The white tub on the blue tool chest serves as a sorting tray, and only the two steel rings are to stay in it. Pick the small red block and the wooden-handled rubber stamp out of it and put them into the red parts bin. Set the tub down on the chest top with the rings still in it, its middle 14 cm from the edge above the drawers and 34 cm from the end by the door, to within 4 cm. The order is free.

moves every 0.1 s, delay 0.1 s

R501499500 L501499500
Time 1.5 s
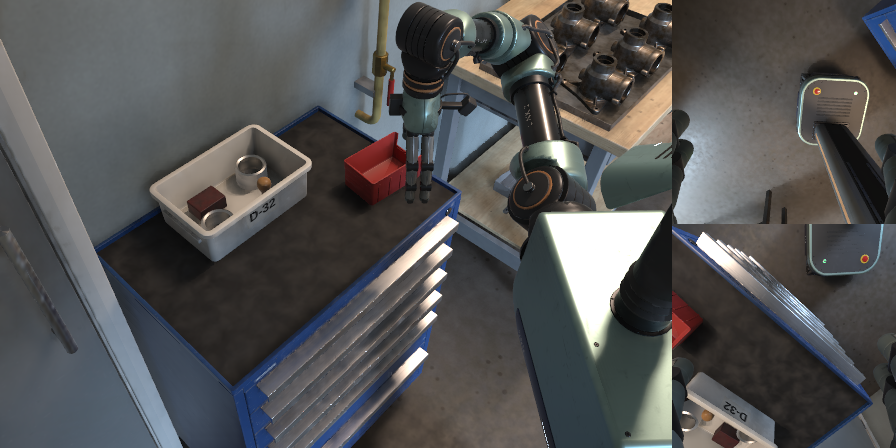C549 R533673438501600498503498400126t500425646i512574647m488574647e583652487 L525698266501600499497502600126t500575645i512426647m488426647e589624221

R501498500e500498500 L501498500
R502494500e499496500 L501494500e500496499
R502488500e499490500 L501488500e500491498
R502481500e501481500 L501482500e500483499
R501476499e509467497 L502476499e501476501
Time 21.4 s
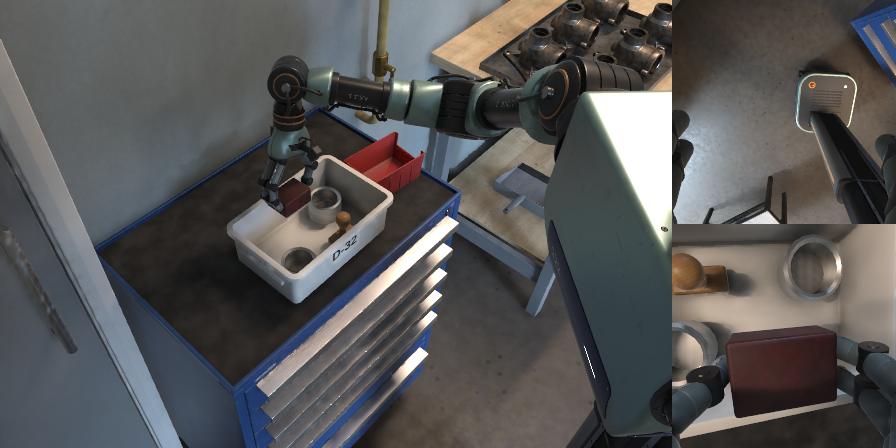C549 R481717466498596470431477431065t500458645i512540646m488539646e559669467 L525651266501600499497501600126t500575645i512426647m488426647e589577221

R540488540494503494500
R541494540494503495500
R541495538494504495500
R541495538494504494500
R540496538494503494500
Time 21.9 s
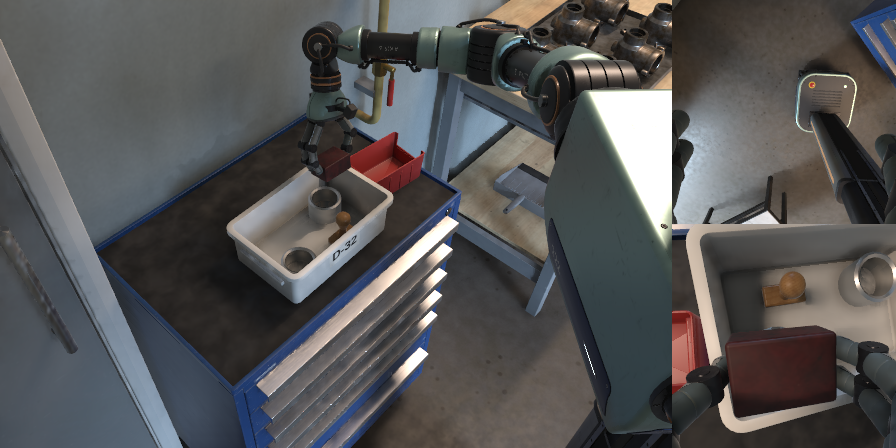C549 R501714486505591460425477439065t500458645i512540646m488539646e571650481 L525650267501600498497502600126t500575645i512426647m488426647e589577221

R539500537495502495500
R539505536497502496500
R537510534498502497500
R534513530
R525512521
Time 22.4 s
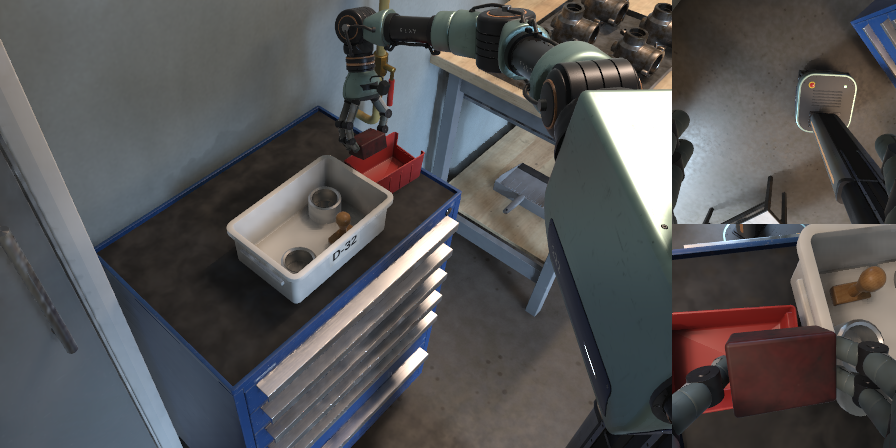C549 R520718506509587452420478444065t500458645i512539646m488539646e574644484 L525650267501600498497502600126t500575645i512426647m488426647e589577221

R517508513
R508501505
hold
hold
hold
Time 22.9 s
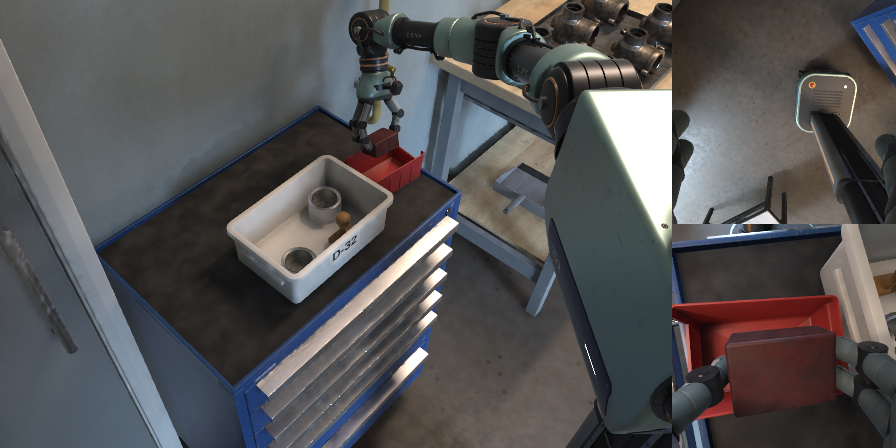C549 R525722511510587452421478443065t500457645i512539646m488539646e573648483 L525650267501600498497502600126t500575645i512426647m488426647e589577221

R502496499
hold
hold
R502495498
hold
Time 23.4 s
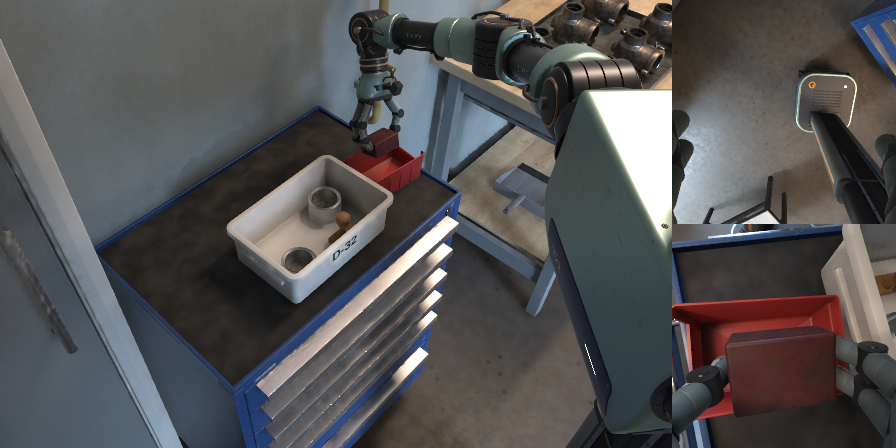C549 R526723511510588453420478443065t500457645i512539646m488539646e573648483 L525650267501600498497502600126t500575645i512426647m488426647e589577221

hold
hold
R502502498502499501500
R503509497505499503500
R504519497508500506500
R505525496510500508500
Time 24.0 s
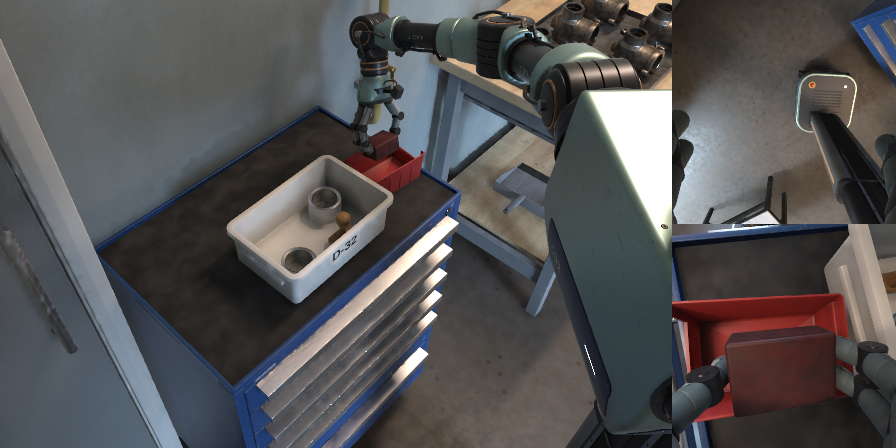C549 R526725511509589456421479442064t500457645i512539646m488539646e575647483 L525650267501600498497502600126t500575645i512426647m488426647e589577221

R505528495511500509500
R504527495510500509500
R503521496508500507500
R502515497506500505500
R501509499
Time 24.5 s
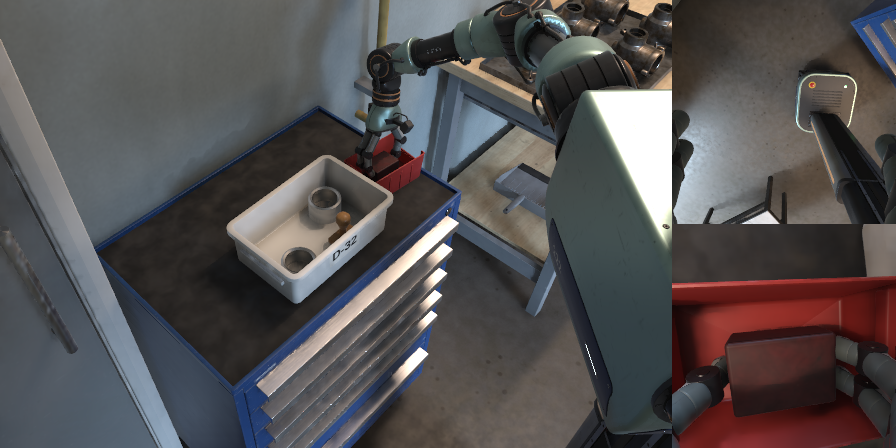C549 R527741509496596471424478438064t500457645i512539646m488539646e583641485 L525650267501600498497502600126t500575645i512426647m488426647e589577221

R501509499t500527494i500478496m500478496
R501504499501500501500t500509499i500492499m500492499
Rt500499500i500501500m500501500
Rt500498500i500502500m500502500
Rt500497500i500503500m500503500
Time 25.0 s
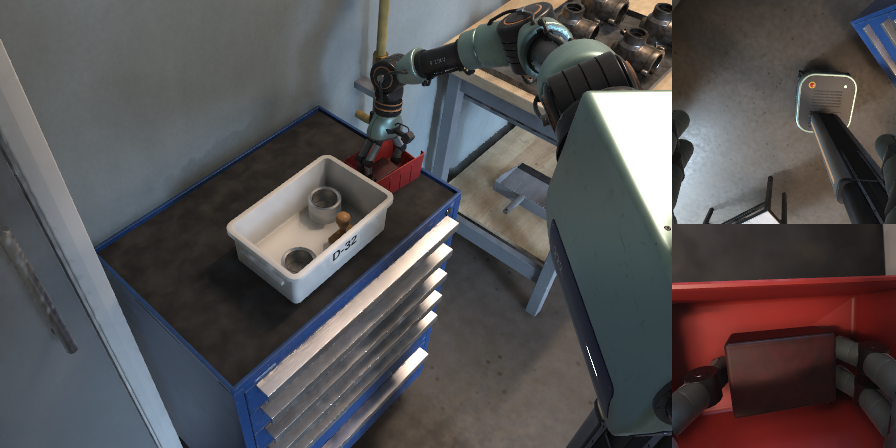C549 R527745509494597475425479437067t500456645i512540646m488540646e585644484 L525651266501600499497501600126t500575645i512426647m488426647e589576221

Rt500497500i500503500m500504500
Ri500503500m500503500
Rt500499500i500503500m500503500
hold
hold
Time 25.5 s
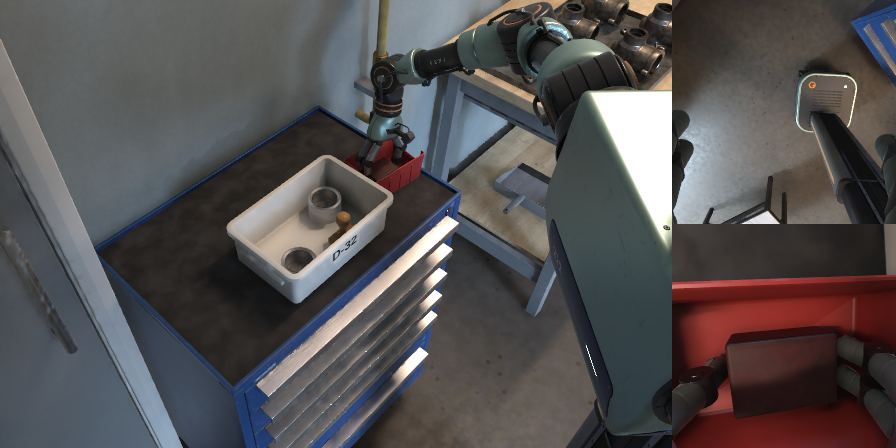C549 R527745509494596474425478438074t500453645i512544646m488544647e585644484 L525651266501600498497502600126t500575645i512426647m488426647e589576221

Rt500501500
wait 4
R500499499
hold
hold
R501499500
Rt500500501
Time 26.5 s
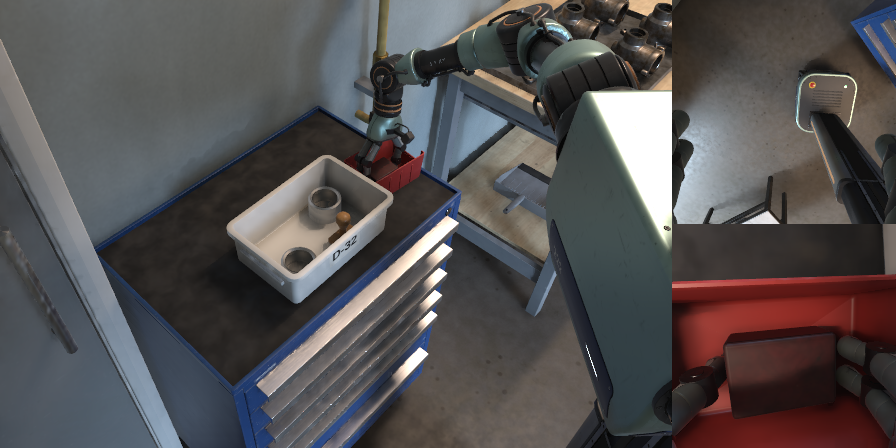C549 R527745509493596474425478438075t500453645i512545646m488545647e585644484 L525651266501600498497502600126t500575645i512426647m488426647e589576221

R501498500499500500500
R501491500498500498500
R500482500496500496500
R500469501492500494500
R500459500489500492500i500499500m500499500
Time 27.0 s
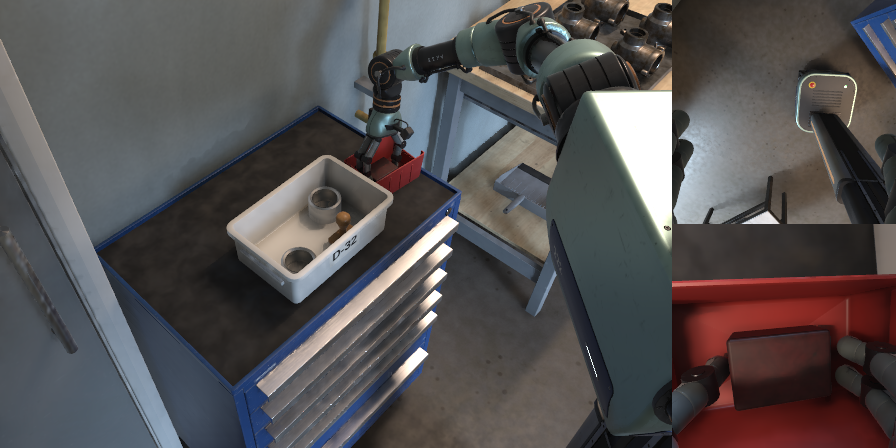C549 R527742509496596471424479438075t500453646i512545646m488545647e584644485 L525651266501600498497502600126t500575645i512426647m488426647e589576221

R497453494489501489500i500499500m500500501
R492452485489503487500t500503499i500497500m500497500
R487465471493507488500
R482480458498509489500t500511499i500491500m500491499
R480491451502510491500t500501500i500499500m500499500
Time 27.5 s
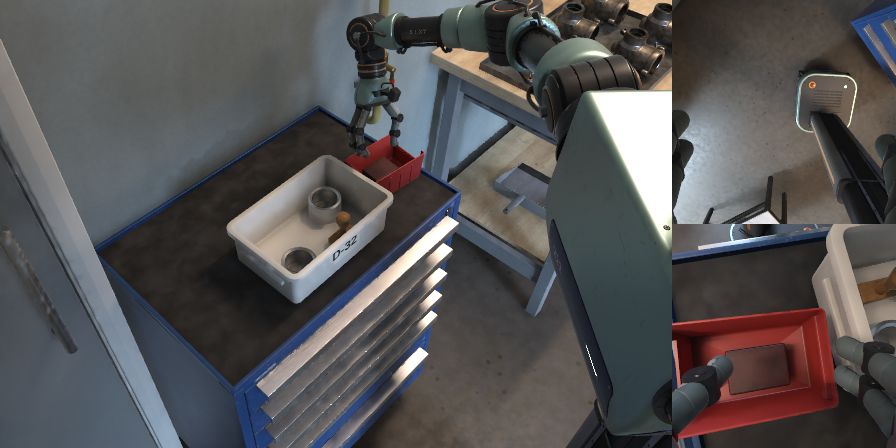C549 R523721504511589455418483446071t500455645i512543646m488543647e577640485 L525651266501600498497502600126t500575645i512426647m488426647e589576221

R477494449503511493500t500511499i500492499m500492499
R478495450504511494500t500502500i500498500m500498500
R478495451505511494500t500508500i500494500m500494500
R479496453505510494500t500500501i500498501m500498501
R481497458504509496500t500505500i500496500m500496500
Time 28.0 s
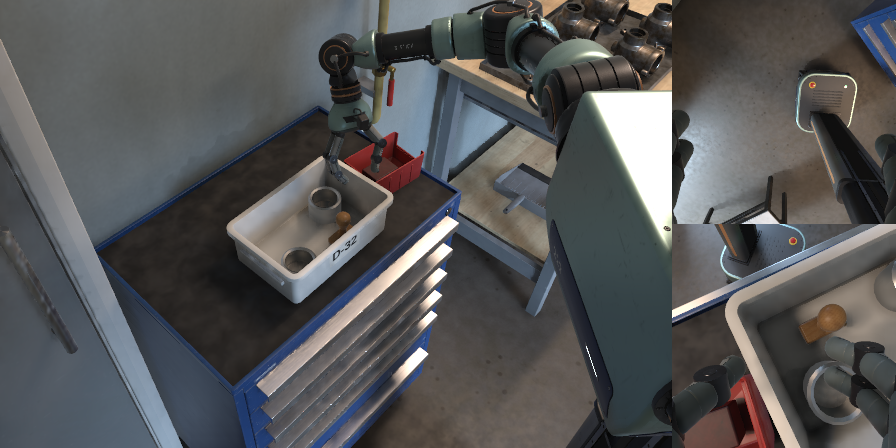C549 R512717478516590458408498462055t500464645i512536646m488536646e577643484 L525651266501600498497502600126t500575645i512426647m488426647e589576221

R486500469503507497500t500499500i500499500m500499500
R492503481502505498500
R497503491
hold
hold
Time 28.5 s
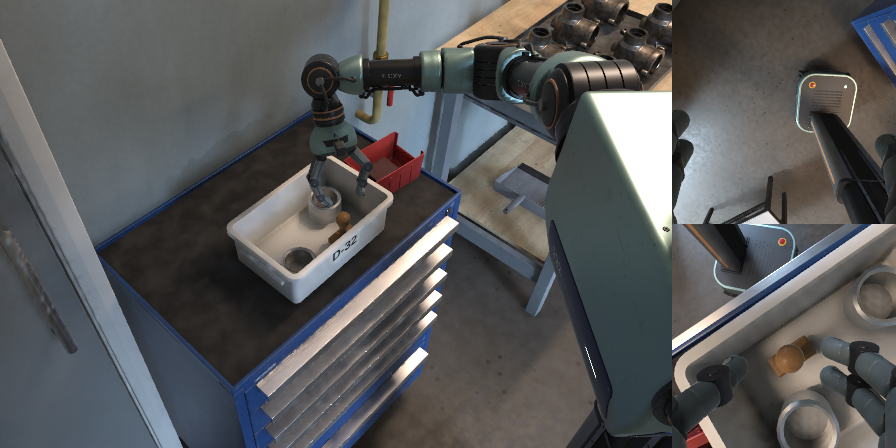C549 R505718465516591461404505472051t500465645i512534646m488534646e574656479 L525651266501600498497502600126t500575645i512426647m488426647e589577221

hold
hold
hold
R501505500
R501513499
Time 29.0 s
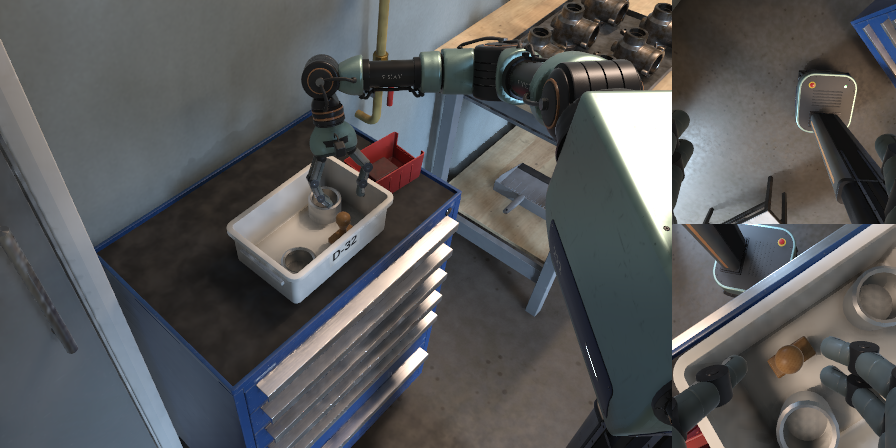C549 R505718465516591461404505472052t500465645i512534646m488534646e574656479 L525651266501600498497502600126t500575645i512426647m488426647e589577221

R501522499
R501528499
R501527499
R501521499
R501515500
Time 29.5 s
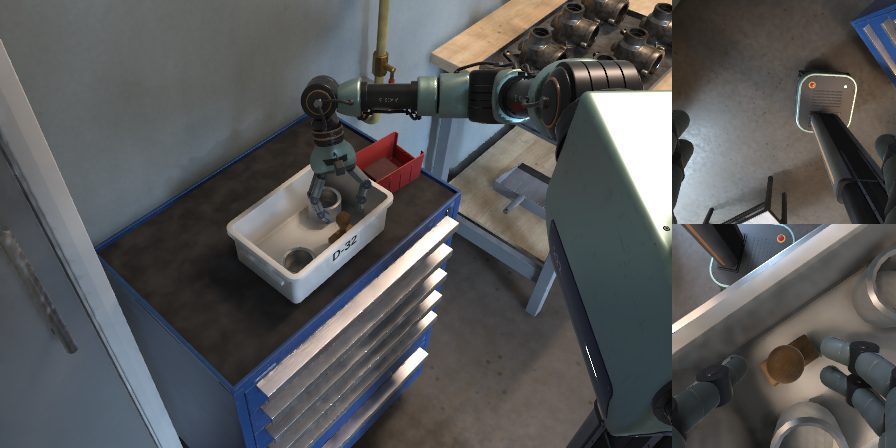C549 R505731464516591461404505472052t500465645i512534646m488534646e573665473 L525651266501600498497502600126t500575645i512426647m488426647e589577221

R501511500
hold
hold
hold
Rt500508500i500492500m500492500
Rt500512500i500488500m500488500
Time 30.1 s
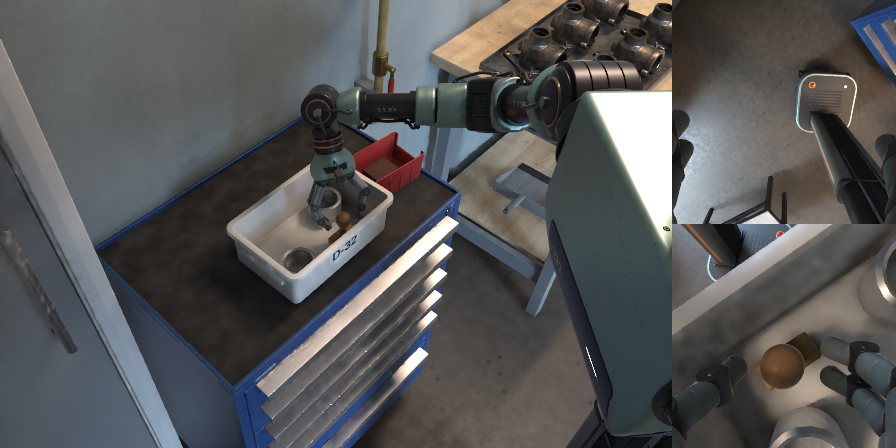C549 R505735465516591461404505472052t500465645i512534646m488534646e572668471 L525651266501600498497502600126t500575645i512426647m488426647e589577221

Rt500512500i500488500m500488500
Rt500511500i500489500m500489500
Rt500507498i500494499m500494499
Rt500502500i500498500m500498500
Rt500507498i500495498m500495498
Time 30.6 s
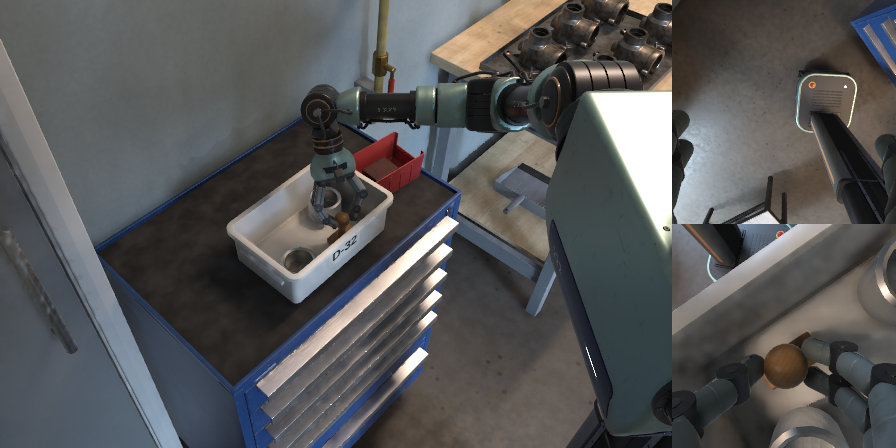C549 R505735465516591461404505472024t500479645i512520647m488520647e572668471 L525651266501600498497502600126t500575645i512426647m488426647e589577221

Rt500517494i500487496m500486496
Rt500527488i500479492m500479492
Rm500479492
Rt500524488
Rt500522490i500482494m500481493
Rt500521491i500484494m500483494
Rt500520491
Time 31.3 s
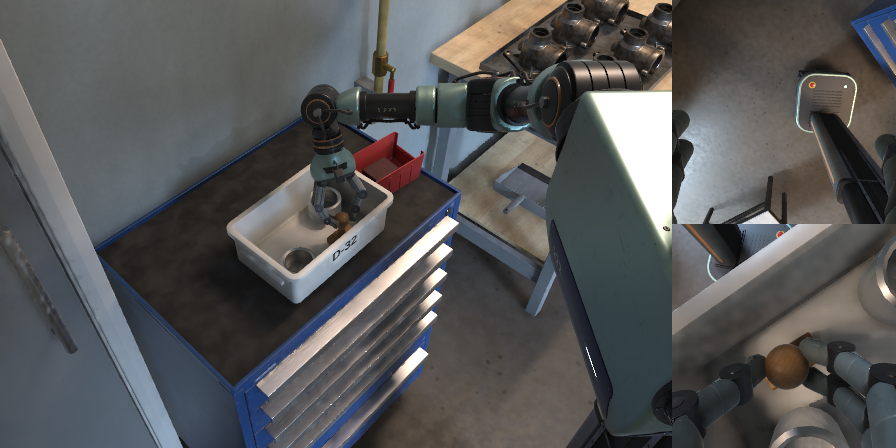C549 R505735465516591461404505472020t500481645i512518646m488519646e572668471 L525651266501600498497502600126t500575645i512426647m488426647e589577221

Rt500519492
R502495499t500518492i500485494m500484494
R502487499i500485495
R502474500
R502461502500499500500i500486495
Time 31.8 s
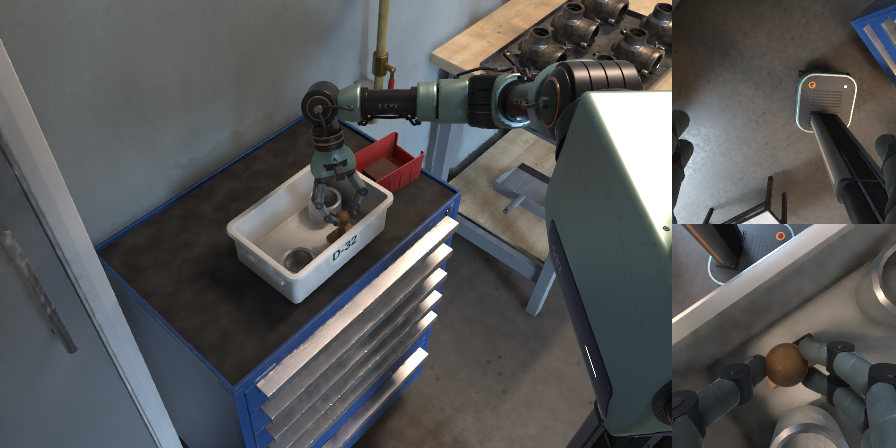C549 R505731464516591461404505472020t500481645i512518646m488519646e572667472 L525651266501600498497502600126t500575645i512426647m488426647e589577221

R504454506499495501500t500518493
R508456513498489501500
R511462518497484501500
R512473521496482501500
R513483521496482501500
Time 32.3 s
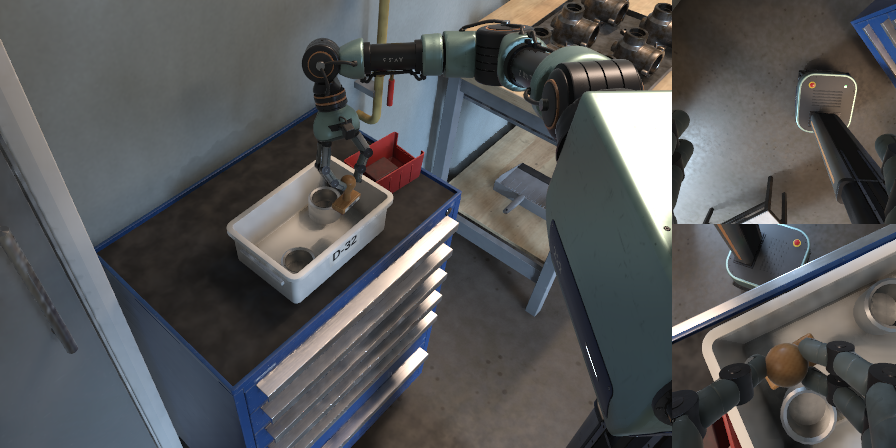C549 R508711470521590462410503456020t500481645i512518646m488519646e574650482 L525651266501600498497502600126t500575645i512426647m488426647e589577221

R513488522496482501500
R513492522497482501500t500517493i500487495m500485495
R513495521497482501500
R514497521497481502500
R514498520497481502500
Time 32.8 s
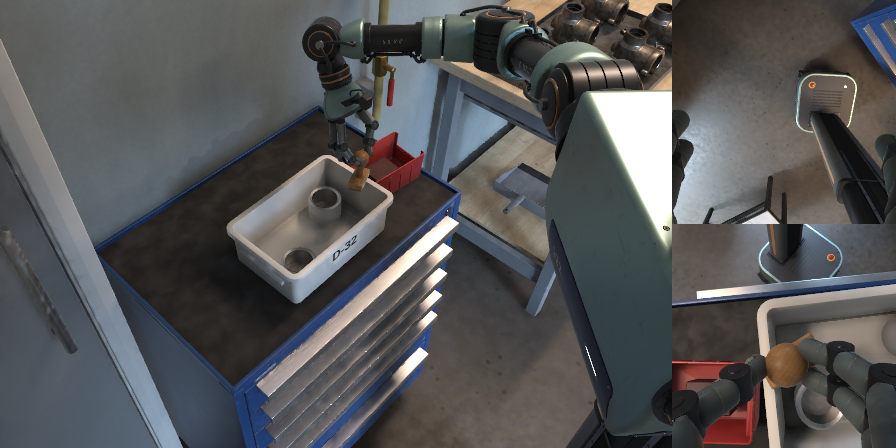C549 R514707482531588465430497429020t500481645i512518646m488519646e573645484 L525651266501600498497502600126t500575645i512426647m488426647e589577221

R513499521497482502500
R513499521497482502500
R513499520498482501500
R513498520498481501500
R513498520498481501500
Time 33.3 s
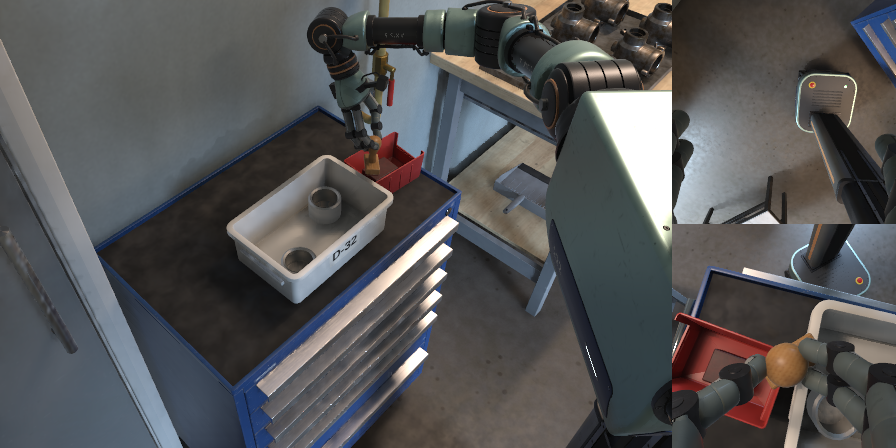C549 R521707493539588472456491410020t500481645i512518646m488519646e573643484 L525651266501600498497502600126t500575645i512426647m488426647e589577221

R514498521498481501500
R514499520498482500500
R513499520498482500500
R513499521499481499500
R513500522499481498500
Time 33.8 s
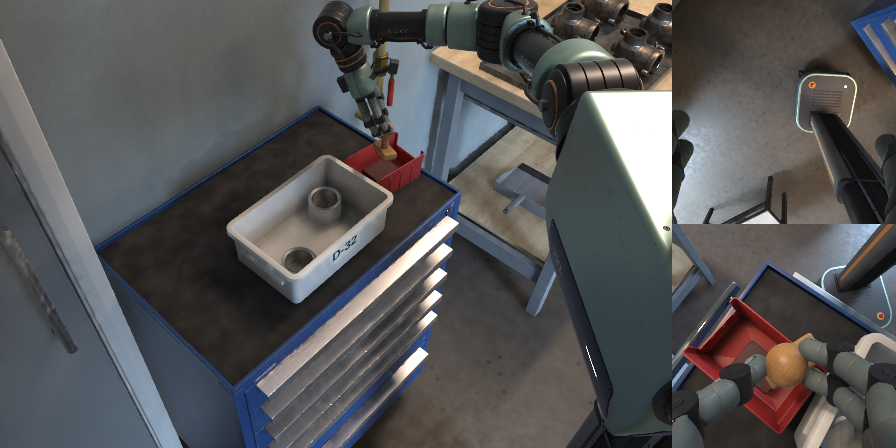C549 R527706505546587482489486402020t500481645i512518646m488519646e574640485 L525651266501600498497502600126t500575645i512426647m488426647e589577221

R515503523500482498500
R517507526500483498500
R516508526501487498500
R513510520501493499500
R508507512502497500500
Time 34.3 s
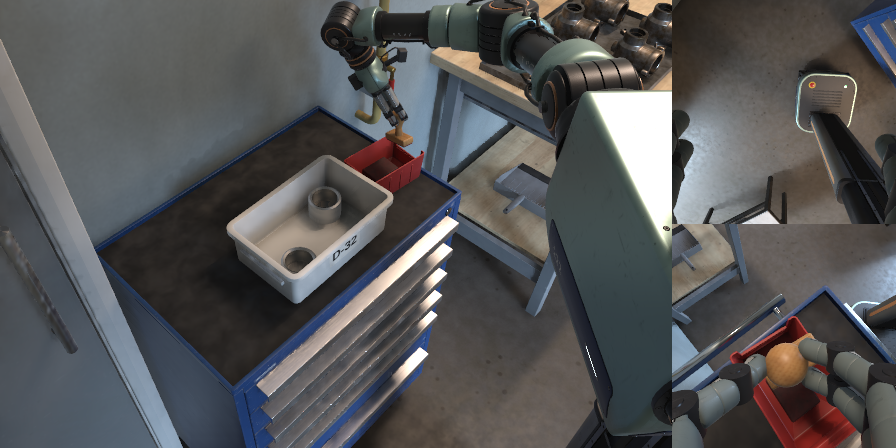C549 R535710518552585496516486402020t500481645i512518646m488519646e575641485 L525651266501600498497502600126t500575645i512426647m488426647e589577221

hold
hold
hold
hold
R502506498502500502500
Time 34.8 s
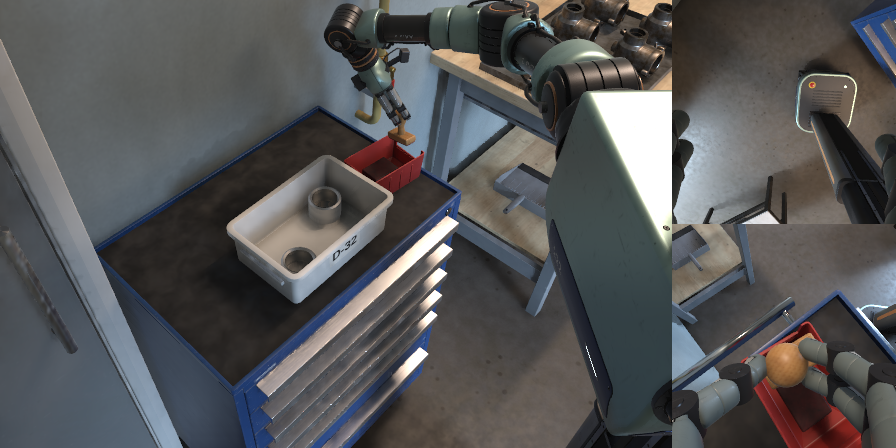C549 R536711520552585498517487402020t500481645i512518646m488519646e575642485 L525651266501600498497502600126t500575645i512426647m488426647e589577221

R503514497504500503500
R505523495505500505500
R505529494506501506500
R505533493507501506500
R504532494507500506500
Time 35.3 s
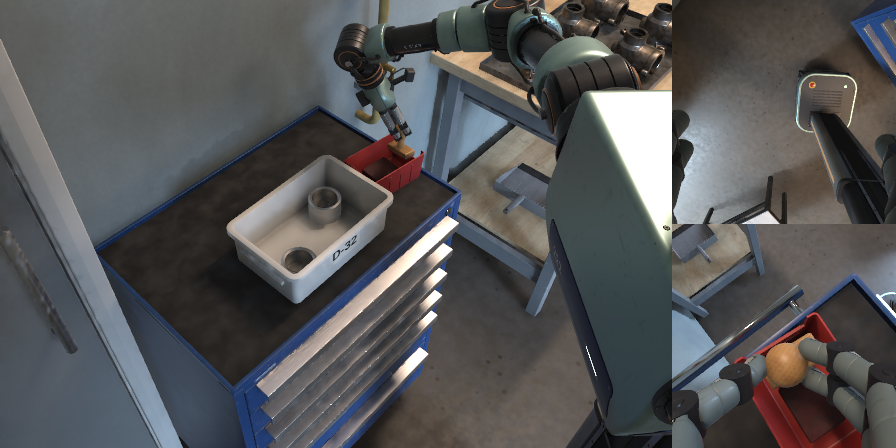C549 R537722518546588505517496402020t500481645i512518646m488519646e578639486 L525651266501600498497502600126t500575645i512426647m488426647e589577221

R504525495506500505500
R503519497504500504500
R502512498502500503500
R502509499t500513495i500490497m500489496
Rt500504499i500497499m500496499
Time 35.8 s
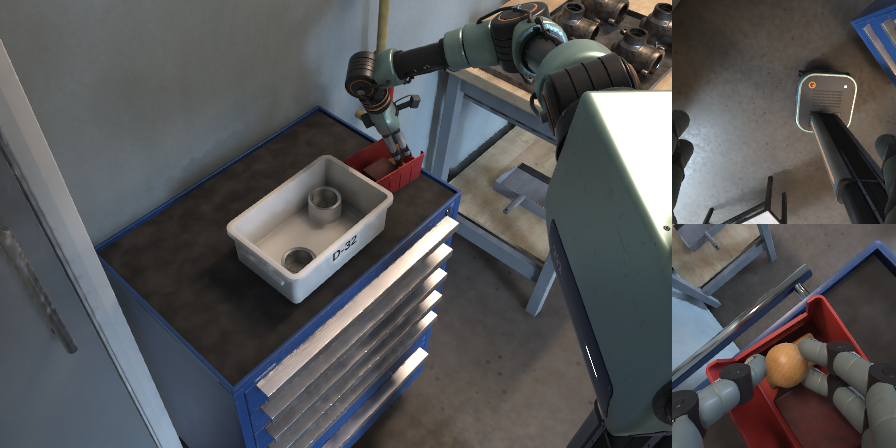C549 R538734517540591512517505402020t500481645i512518646m488519646e582643485 L525651266501600498497502600126t500575645i512426647m488426647e589576221

R501501499t500499500i500501500m500501500
Rt500498500i500502500m500502500
R501501500500500500500t500497500i500503500m500503500
Rt500496500i500504500m500504500
Rt500495500i500506500m500505500
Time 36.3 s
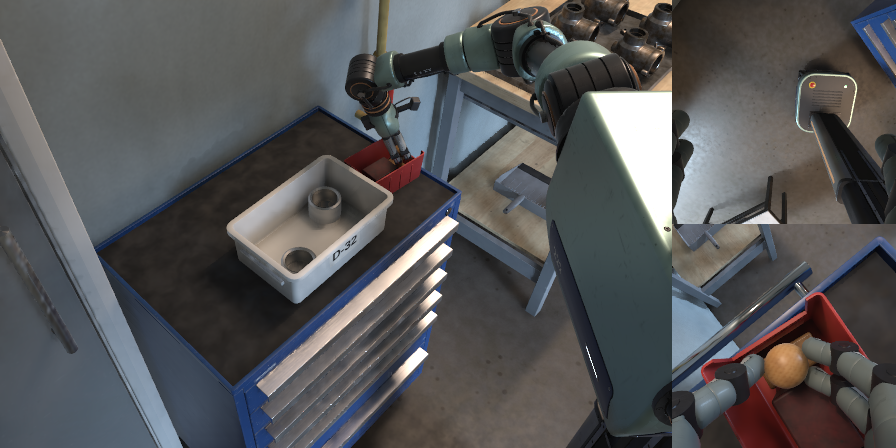C549 R538735517540591512517505402027t500478645i512521646m488522647e582645484 L525651266501600498497502600126t500575645i512426647m488426647e589576221

Rm500503500
Ri500503500
hold
hold
hold
R501491500498500499500
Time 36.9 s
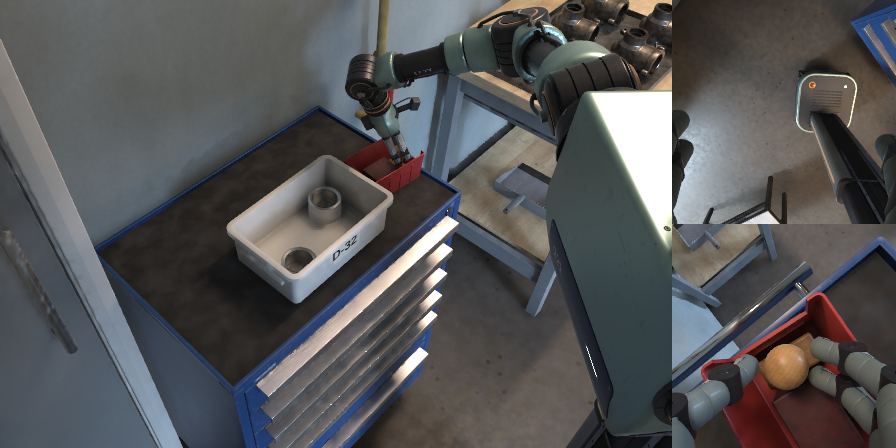C549 R538735517540591512517505402035t500473645i512526646m488526647e582645484 L525651266501600498497502600126t500575645i512426647m488426647e589576221

R501482500496500497500t500496500i500504500m500504500
R501470501493500494500
R500460500491500492500t500496500i500504500m500504500
R500456500489500491500t500489500i500510500m500511500
R500459501489500490500t500495500i500504500m500504500
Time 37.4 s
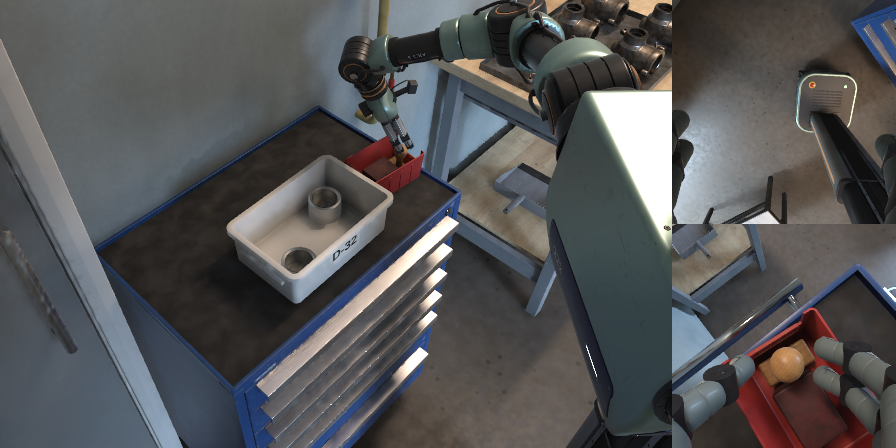C549 R538724517547588504517495402042t500470645i512530646m488529647e579640485 L525651266501600498497502600126t500575645i512426647m488426647e589576221

R501469500491500492500t500489500i500511500m500511500
R502479499494500494500t500485500i500516500m500516500
R503489499t500483500i500517500m500518500
R502496499499500499500t500488500i500512500
hold
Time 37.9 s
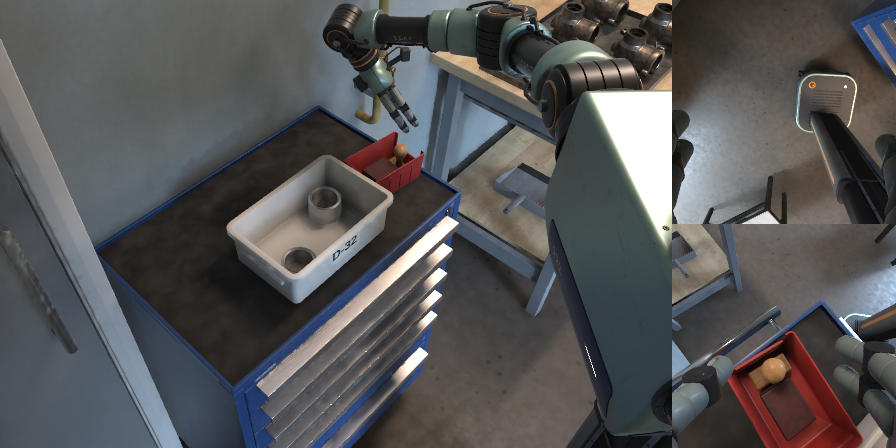C549 R538710517557582492516480403078t500452645i512547647m488547647e574643484 L525651266501600498497502600126t500575645i512426647m488426647e589577221

hold
hold
hold
hold
hold
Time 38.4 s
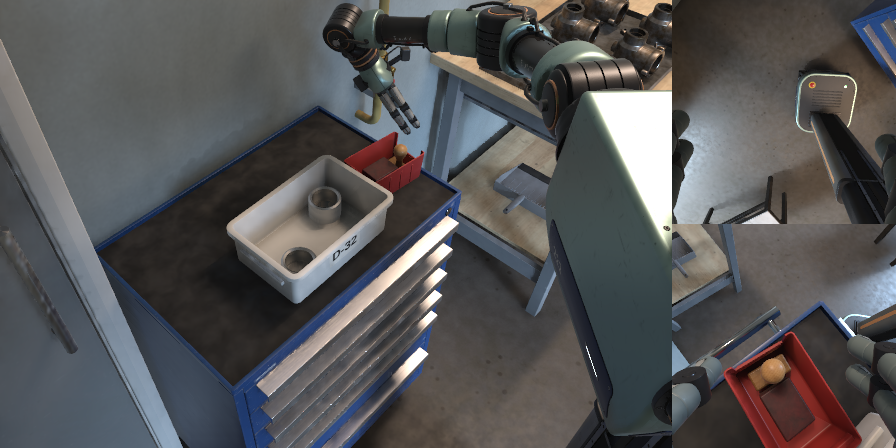C549 R538710517557582492516480403089t500446645i512552647m488553647e574643484 L525651266501600498497502600126t500575645i512426647m488426647e589577221

hold
hold
hold
hold
